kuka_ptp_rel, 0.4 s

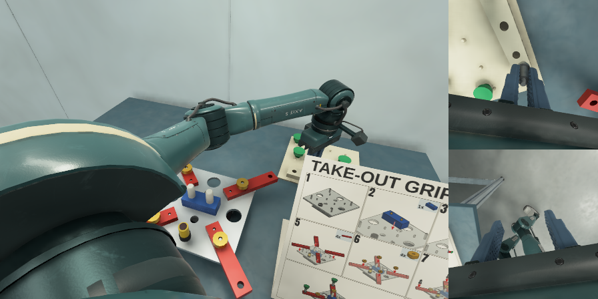R joints 98 97 -94 124 -89 94 -110, 310 -421 167, 0 0 -100, -68 -73 0, 60. L joints 67 32 -60 67 -115 97 -69, 576 256 82, 0 0 -100, -99 13 0, 13. Torso joints 404. Base. Head 50 40. Camera 84 65 521, 49 59 -64, 76 -64 0

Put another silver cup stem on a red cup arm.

R: PTP_REL {A1 -0.03, A2 -0.01, A3 -0.04, A4 -0.06, A5 -0.02, A6 -0.05, A7 -0.05}
L: PTP_REL {A1 -5.06, A2 14.65, A3 5.40, A4 23.81, A5 5.59, A6 6.13, A7 7.80}
L: GRIP(0.0)
